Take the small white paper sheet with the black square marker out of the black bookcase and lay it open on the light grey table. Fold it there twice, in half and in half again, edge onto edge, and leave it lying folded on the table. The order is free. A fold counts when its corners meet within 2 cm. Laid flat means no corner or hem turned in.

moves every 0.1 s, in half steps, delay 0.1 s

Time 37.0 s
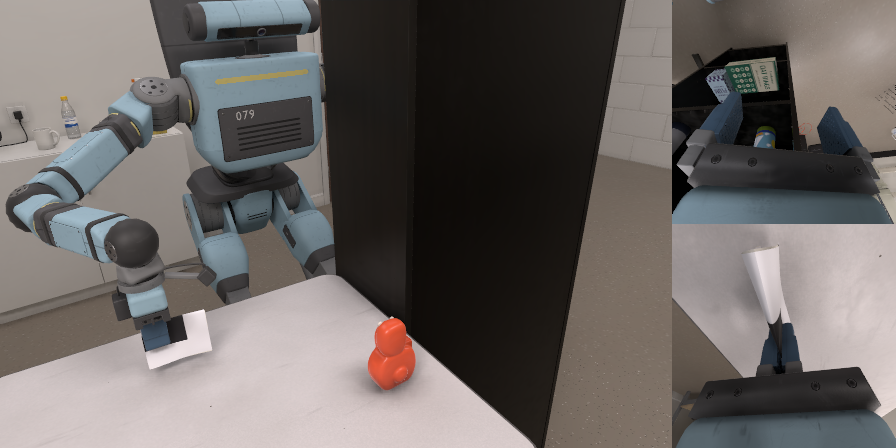C524 R422620408505599491548490413002e341581474 L592536590500600500596500529094e596534680

R507496485455500476500
R507496485454500474500
R508494486454500474500
R507498489454500474500
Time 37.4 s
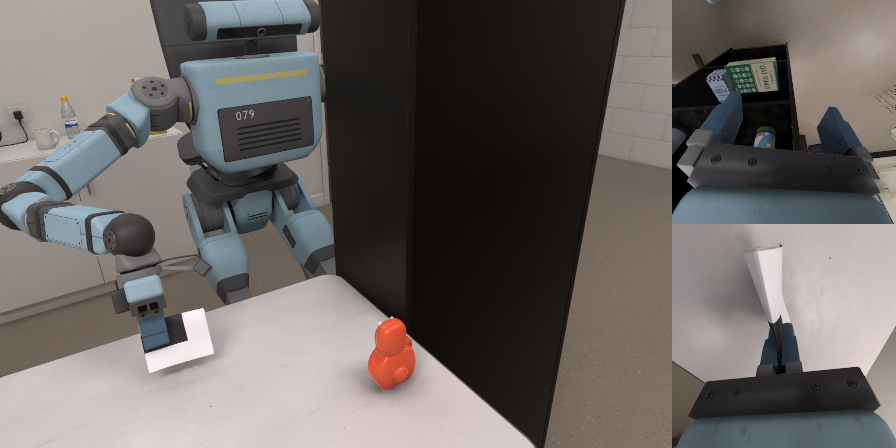C524 R423618404521589460543454422002e330582479 L592536590500600500596500529094e596534680

R505502492458500477500
R499514503468500482500
R492530514479500489500
R487542524
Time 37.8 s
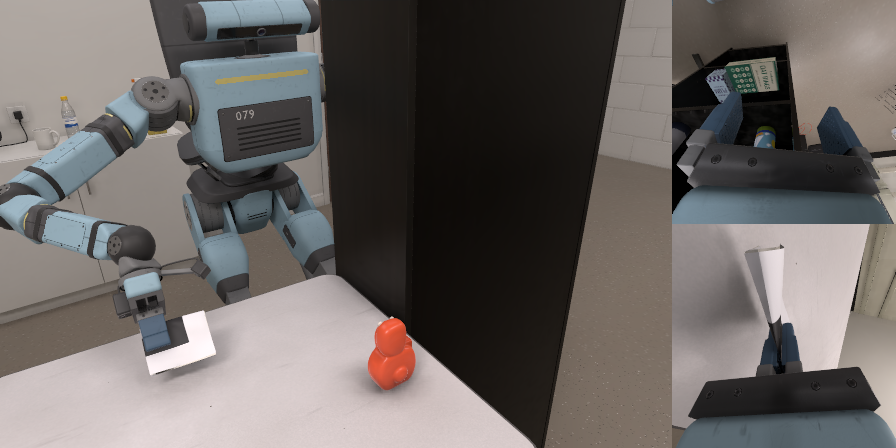C524 R424619403535568436532427440002e323584485 L592536590500600500596500529094e596534680

R485546529497500499500
R485542529
R487534524
R492518514
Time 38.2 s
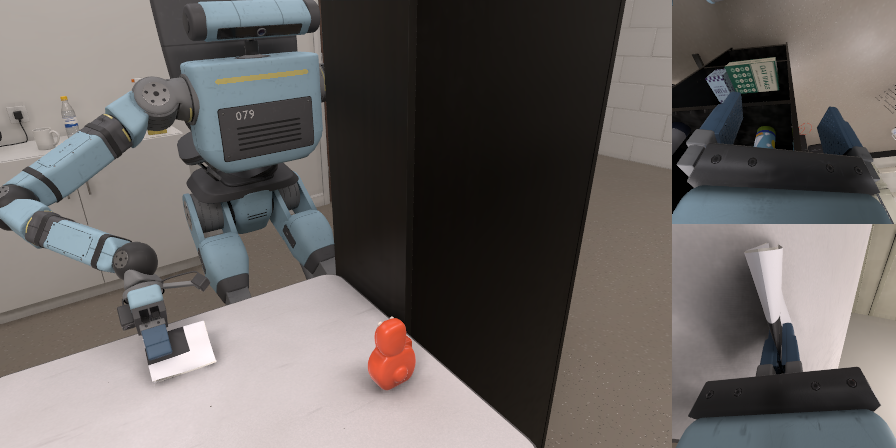C524 R421628409536564433531423443002e318587490 L592536590500600500596500529094e596534680

hold
hold
hold
R500496500500500500517
R499492503500500500537
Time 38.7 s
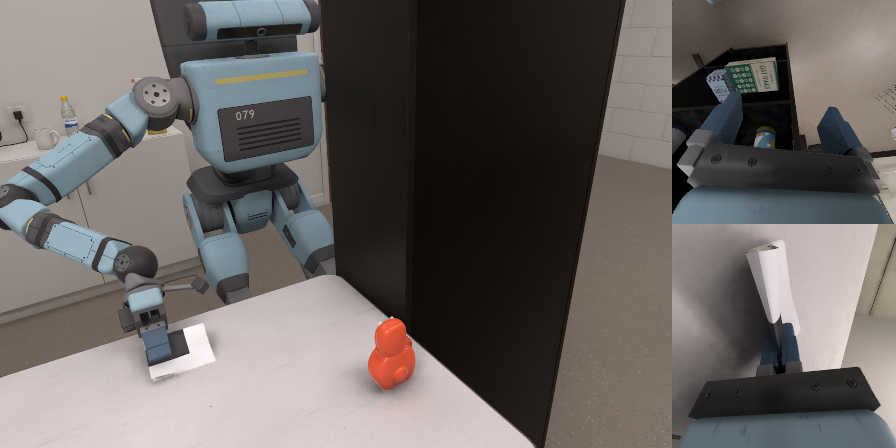C524 R420630411536565433531424443002e317587491 L592536590500600500596500529094e596534680

R498488505
R498486505500500500540
R497486503
R495492508
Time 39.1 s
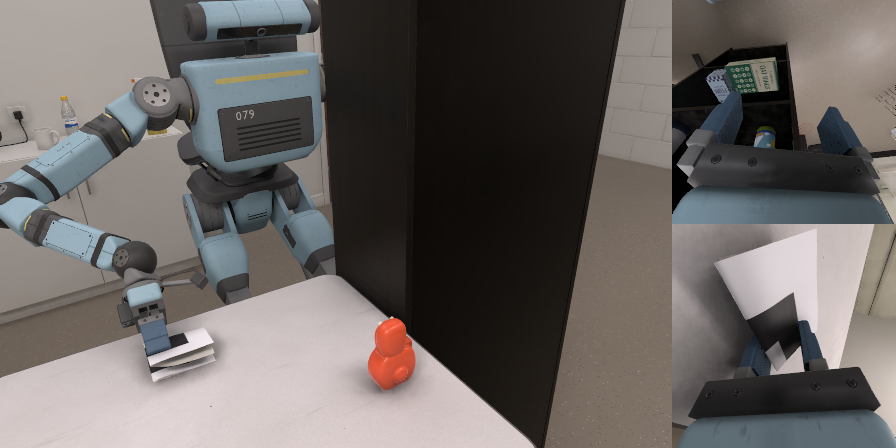C524 R420627411537564432530423444044e316585491 L592536590500600500596500529094e596534680

R489476517
R485462529
R482446538506498504500
R480436537515500507500
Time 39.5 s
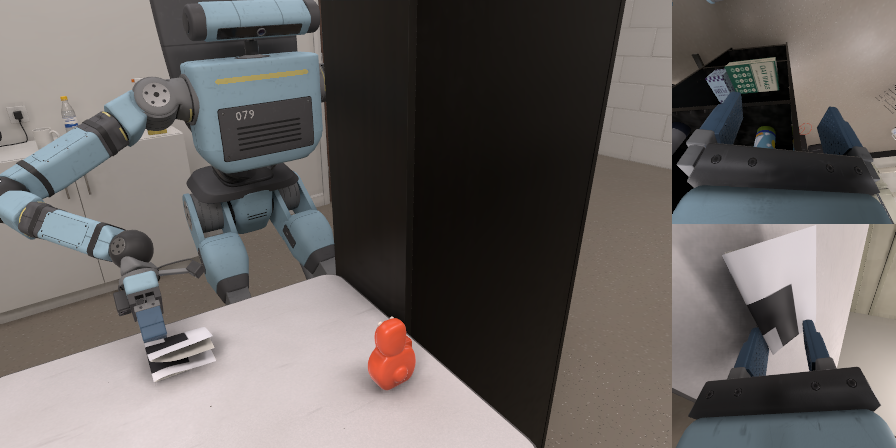C524 R418622415536564433531424443045e312581492 L592536590500600500596500529094e596534680

R484432527524504508500
R494440517531510510504
R502460506532522501500
R509482497529532492507
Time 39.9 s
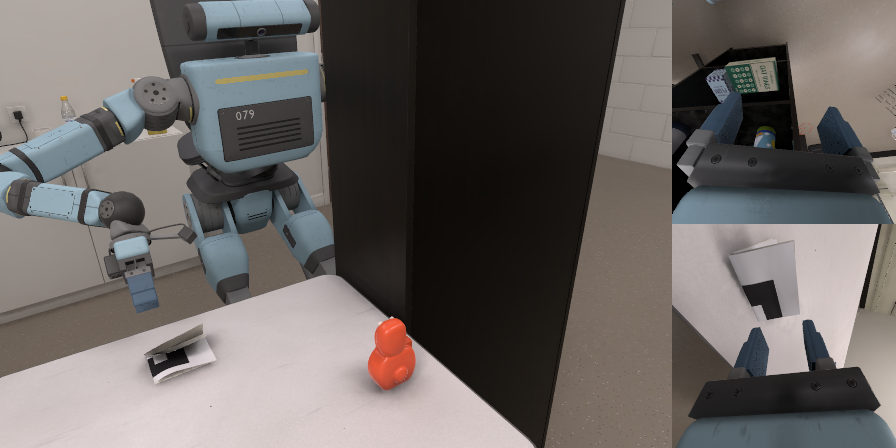C524 R414609422530577443533436431045e310573491 L592536590500600500596500529094e596534680

R516498490522540485500
R516504486519546482500
R517508488518546481500
R517508488518546481505
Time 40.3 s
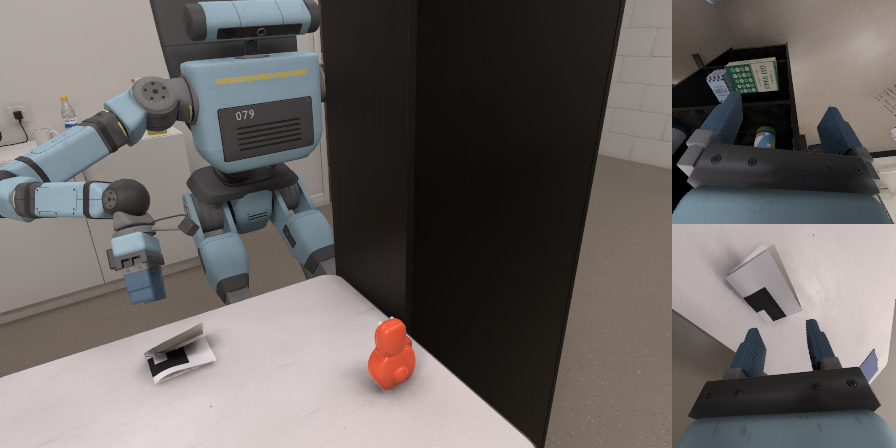C524 R417607420523584451504449414052e317578486 L592536590500600500596500529094e596534680

R517508488517548481500
R517508488517548481503
R517508488518546481500
R517506488518546481503
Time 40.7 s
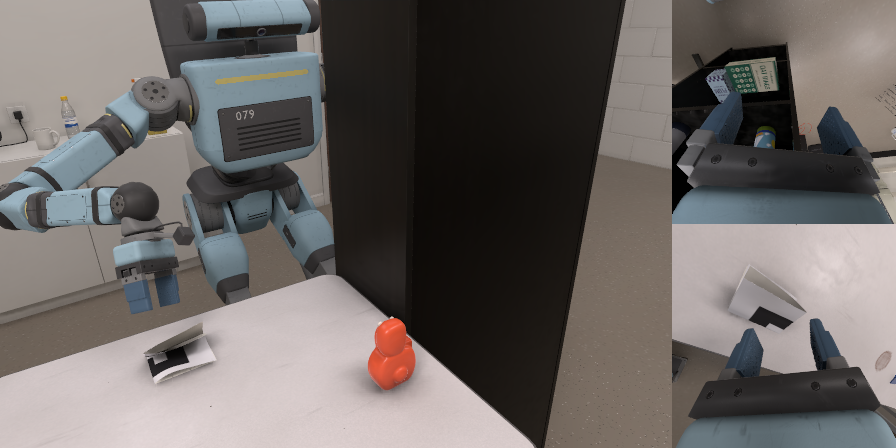C524 R421609417518588455466463414060e325585484 L592536590500600500596500529094e596534680

R519508487517546481500
R519508489517546481503
R517506489517546481500
R517506488517546481500
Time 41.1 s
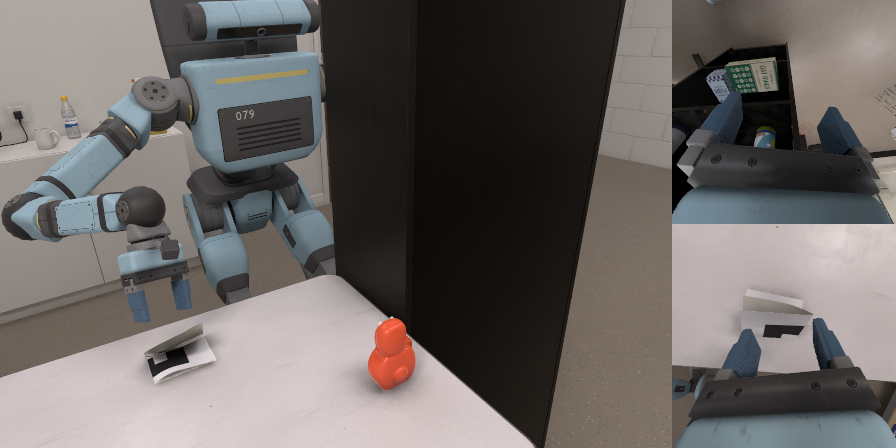C524 R425611415517591462433482428066e332590482 L592536590500600500596500529094e596534680

R516506490515540482500
R512506493512530487500
R505504496506516494500
hold
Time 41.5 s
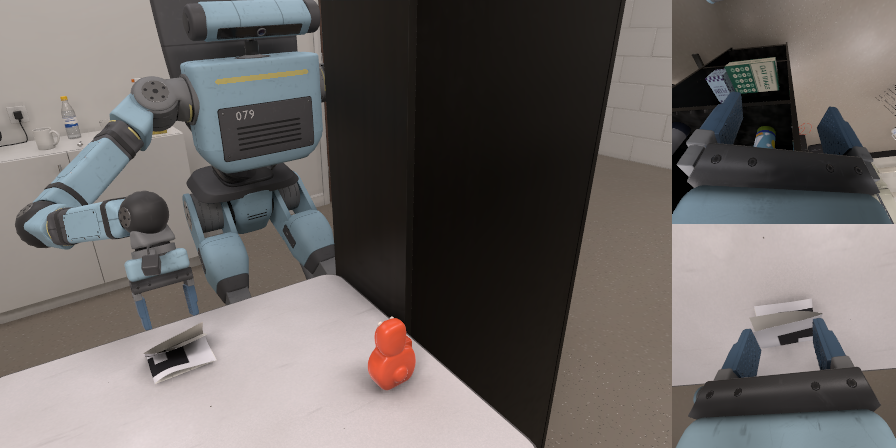C524 R428612412518593467413499450066e339594481 L592536590500600500596500529094e596534680

R500500500
hold
R500500500503500501500
R496506508514500508500
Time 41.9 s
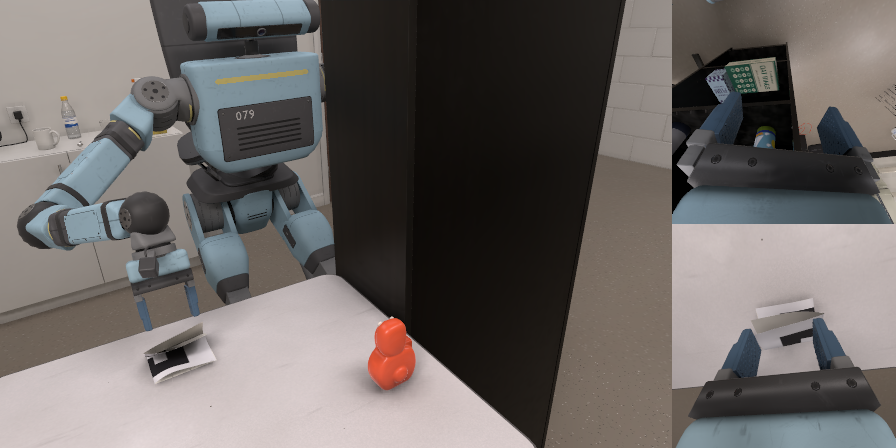C524 R428612412518593467412500452066e339594481 L592536590500600500596500529094e596534680

R494514517524500515500
R490520525535498519500
R489526528537498520500
R493534522530500517500
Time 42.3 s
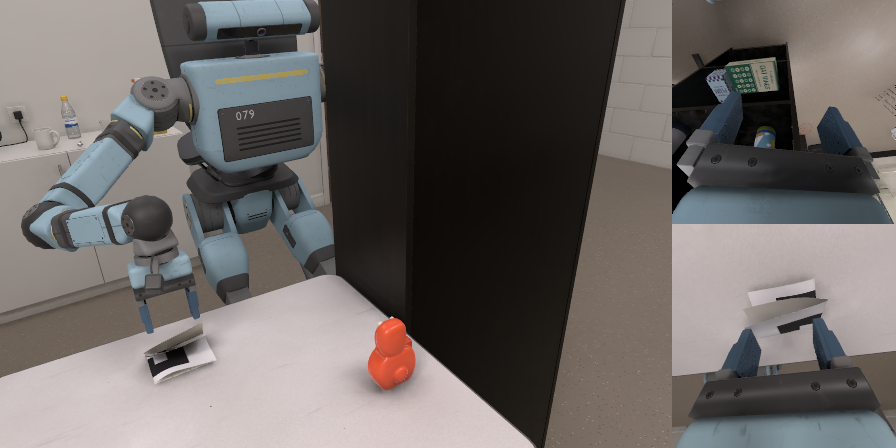C524 R426615416507599487413500451066e343594479 L592536590500600500596500529094e596534680

R494542513521500511500
R496550506
R499554503
R500548500
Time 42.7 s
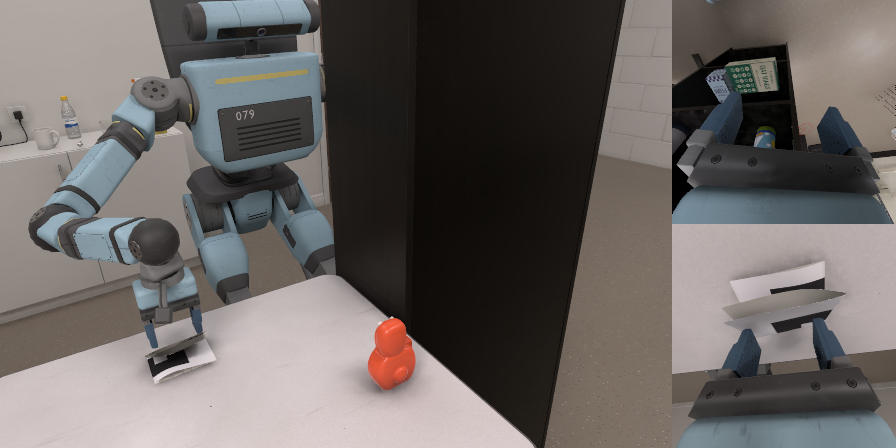C524 R425625419500600500413500451066e346595478 L592536590500600500596500529094e596534680

R500540500
R500530500500500500497
R500518500500500500508
R500510500
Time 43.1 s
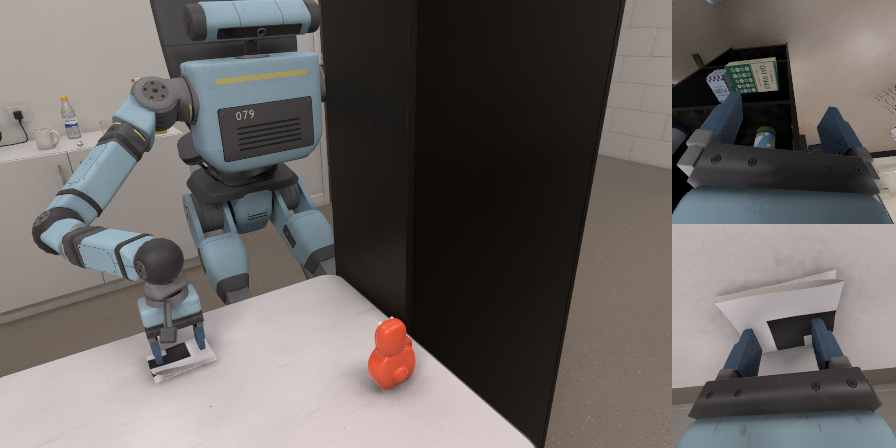C524 R425633419500600500413500451063e347598480 L592536590500600500596500529094e596534680

hold
hold
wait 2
R500492500
R500476500
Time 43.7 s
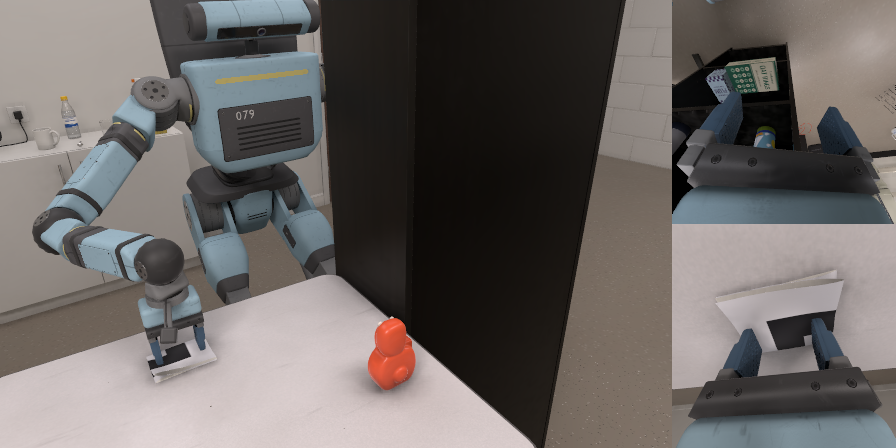C524 R425633419500600500413500451063e347598480 L592536590500600500596500529094e596534680

R499460498
R501448497497500499513
R505444492490500495500
R510444481481500490527e495492498
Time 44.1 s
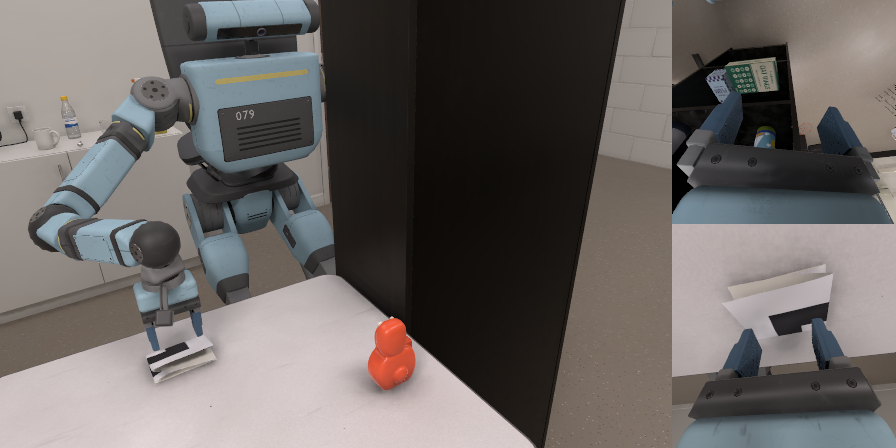C524 R426624418501600498413500451074e346595478 L592536590500600500596500529094e596534680

R515442471473500484500
R517444466465500481504
R518450468465500481500
R514462474473500484500
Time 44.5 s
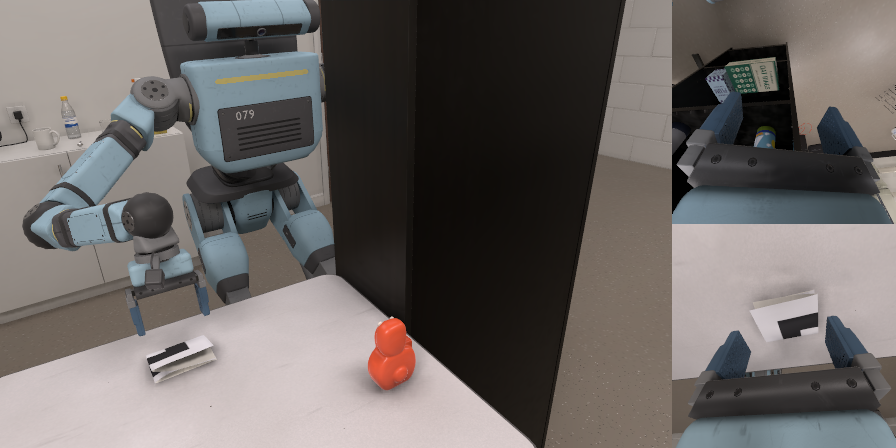C524 R429611412513596476413500451094e344593478 L592536590500600500596500529094e596534680

R507480485484500491500
hold
R500500500
hold
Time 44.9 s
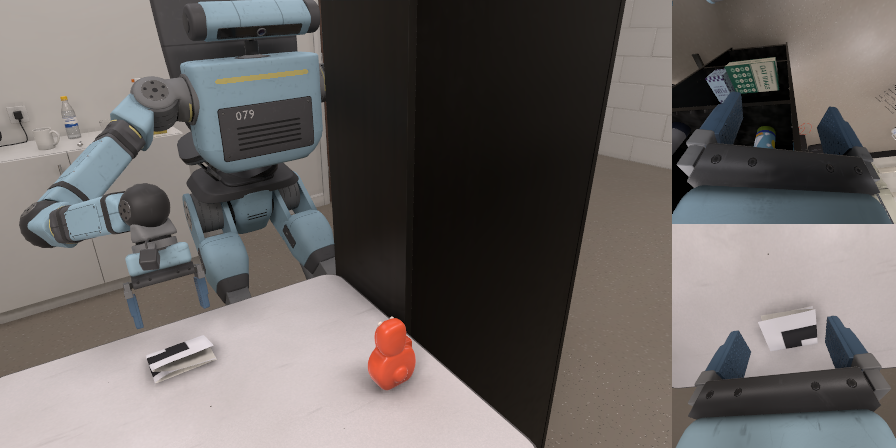C524 R430608409518593467413500451094e342593478 L592536590500600500596500529094e596534680

R498502501503500501461
R487512500514500508500
R477526500526500514460
R469538503535500519500
R467544503537500520460
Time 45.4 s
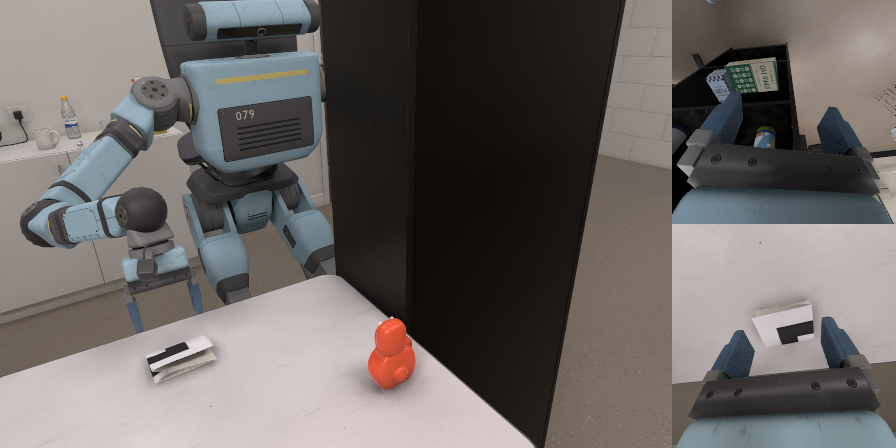C524 R428610409513596477413500451073e344592478 L592536590500600500596500529094e596534680

R471548502531500516468
R481550501521500511500
R492556501
R498556501
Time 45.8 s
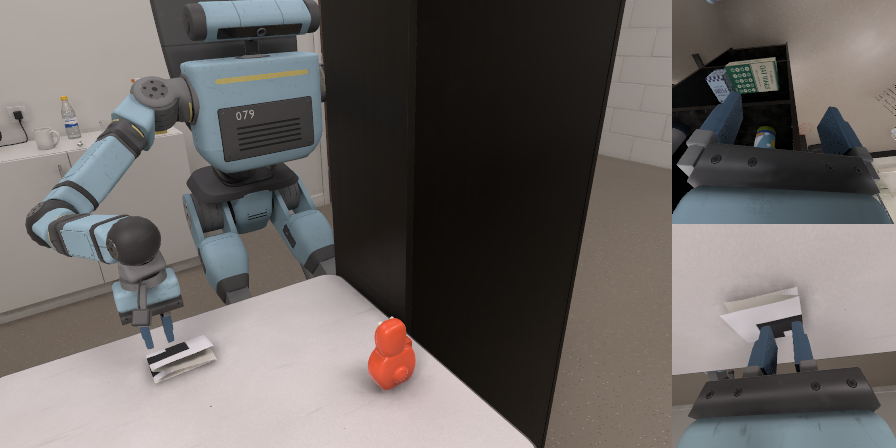C524 R422621410501600499413500451022e348592476 L592536590500600500596500529094e596534680

R498550501
R499538498500500500500
R500528500
R500518500
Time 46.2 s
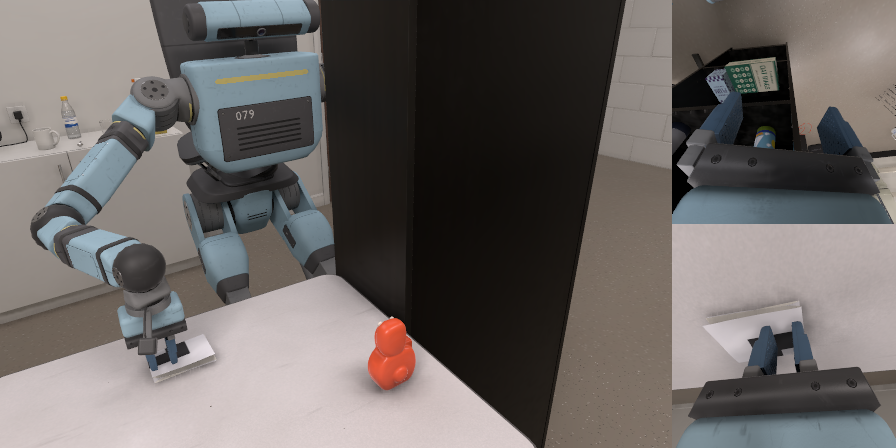C524 R421632410500600500413500451022e348595478 L592536590500600500596500529094e596534680

R500508500
hold
R500508500
hold
R500504500
R500492500
R500476500
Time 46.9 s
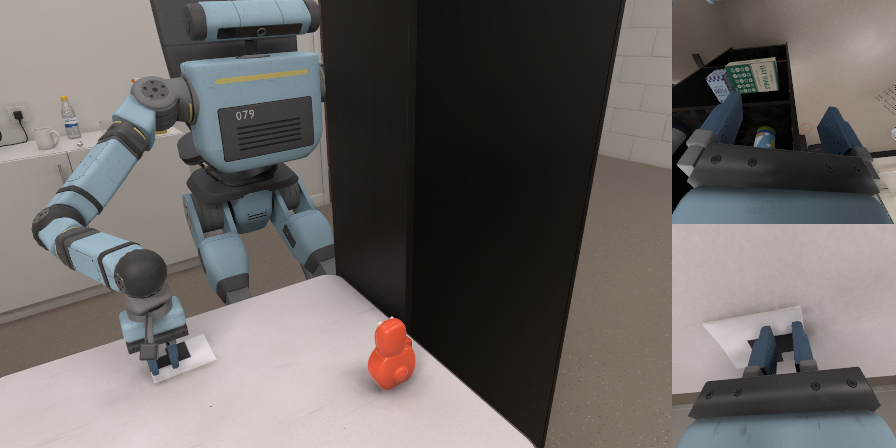C524 R421633410500600500413500451022e348596478 L592536590500600500596500529094e596534680

R500458500e501492496
R503448501497500499530
R511446500490500495500
R516444498481500490540
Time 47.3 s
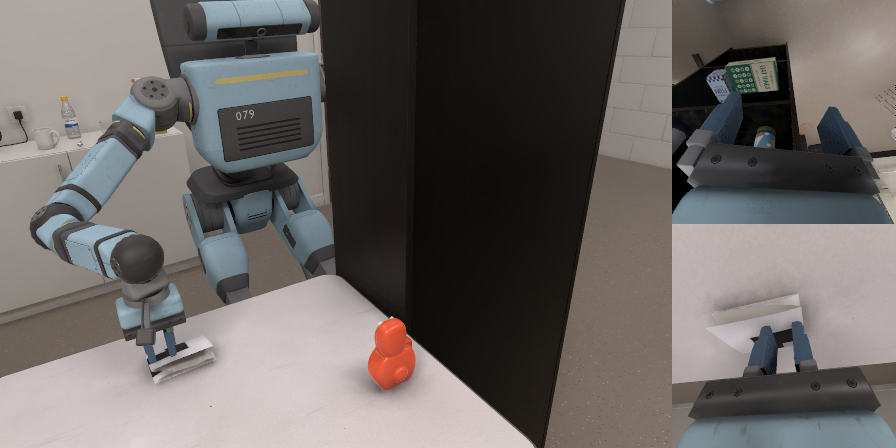C524 R422625410500600499413500451025e348594477 L592536590500600500596500529094e596534680

R525442497473500484538
R533444498465500481528
R532452499466500483500
R525462499473500484500
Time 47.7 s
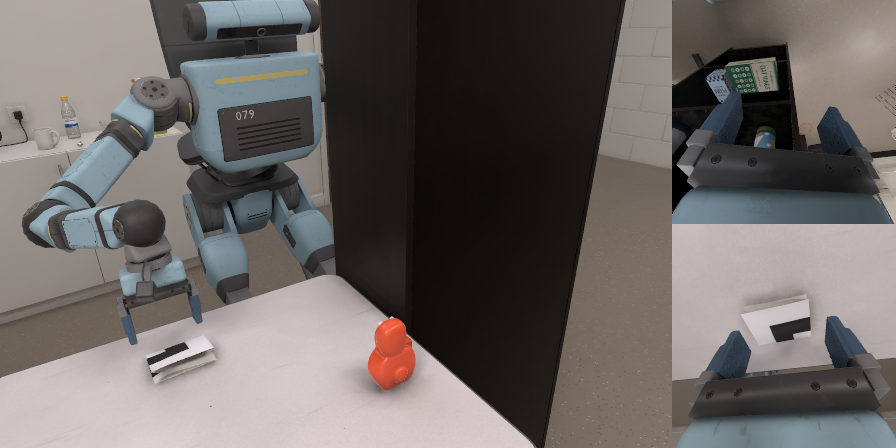C524 R427613410511597480413500451094e344592477 L592536590500600500596500529094e596534680

R515480501486500490500
R504494501
hold
hold
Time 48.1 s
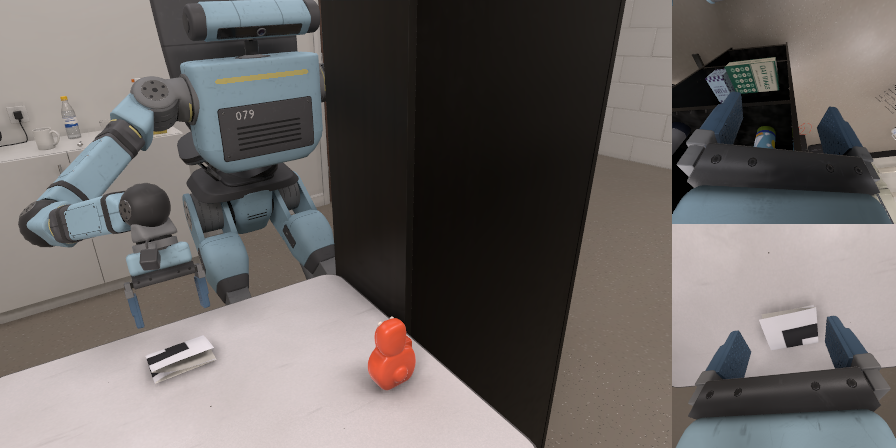C524 R430608410518593468413500451094e342592478 L592536590500600500596500529094e596534680

R495514515514500508460
R492528531527500516460
R491538539535500519460
R488544543537500520460
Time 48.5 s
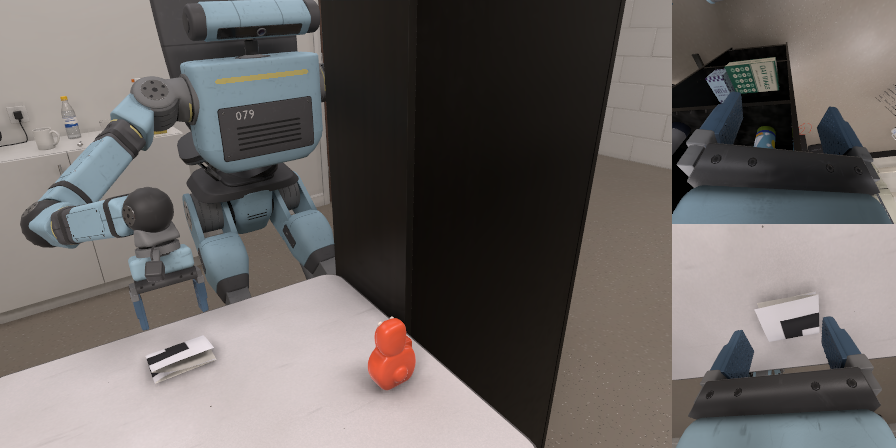C524 R429612414511597480413500451075e343592478 L592536590500600500596500529094e596534680

R489552534530500517460
R495556521519500510473e515522507
R498556511510500505500
R499554503
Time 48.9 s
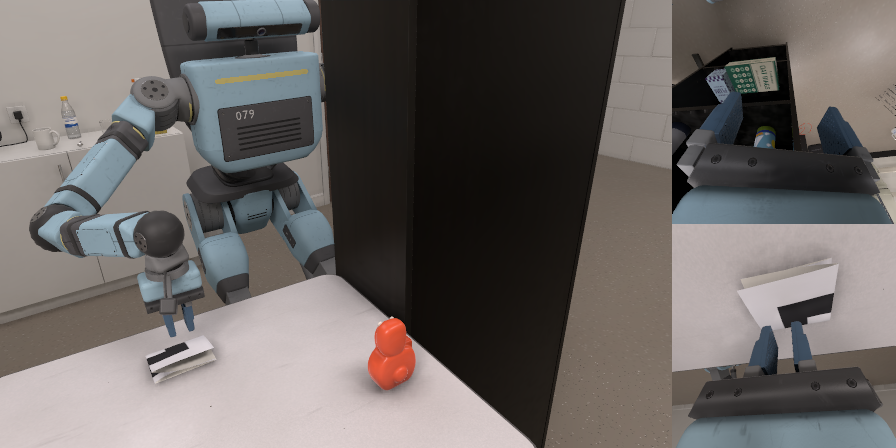C524 R427623421501600499413500451021e347595478 L592536590500600500596500529094e596534680

R499548498
R500540500
R500528500
R500518500
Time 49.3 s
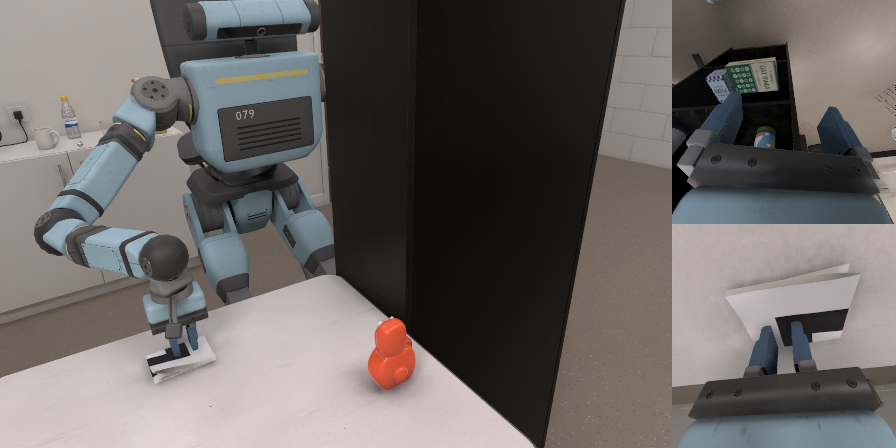C524 R427633420500600500413500452021e347598480 L592536590500600500596500529094e596534680

hold
R500512500
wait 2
R500496500
R500480500
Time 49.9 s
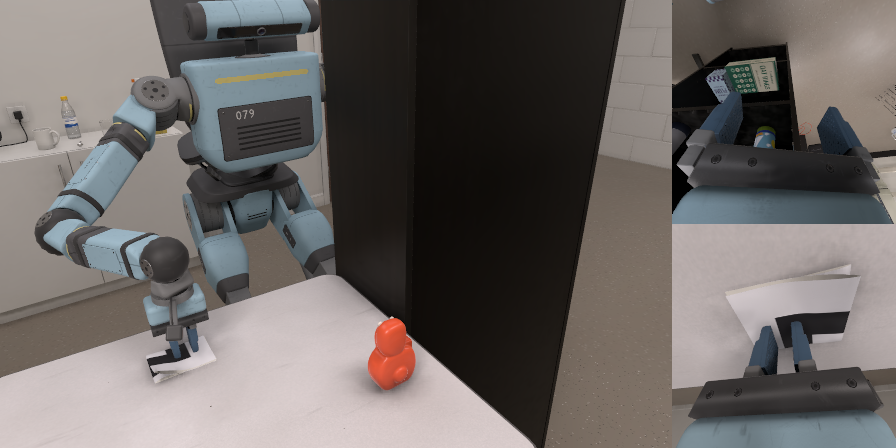C524 R427633420500600500413500452021e347599480 L592536590500600500596500529094e596534680

R500460500
R502446499497500499529
R504442488490500495500
R505444479482500492540
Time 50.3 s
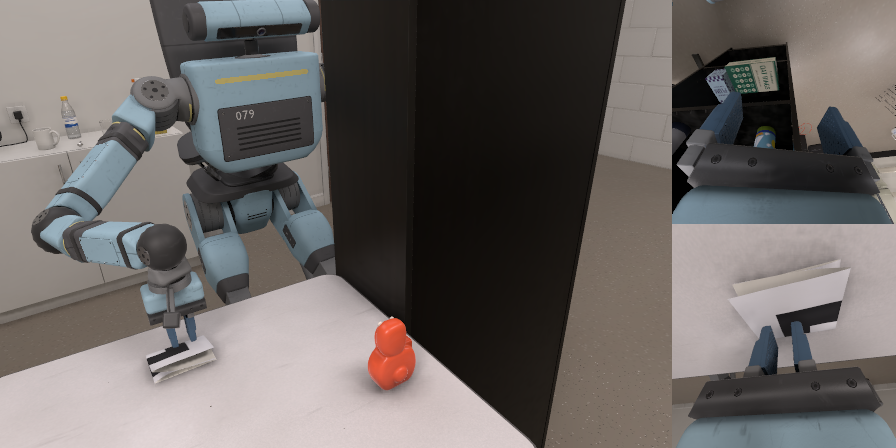C524 R427626420501600499413500452024e347596479 L592536590500600500596500529094e596534680

R507444468473500484539
R511442460465498479530
R512448462465500481500
R508460469471500485500
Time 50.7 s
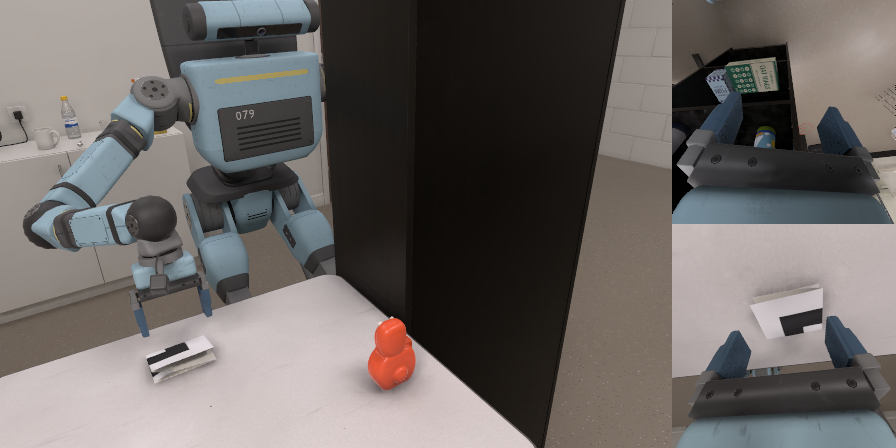C524 R429613414511597480413500451094e344593478 L592536590500600500596500529094e596534680

R504478482484500491500
hold
hold
hold
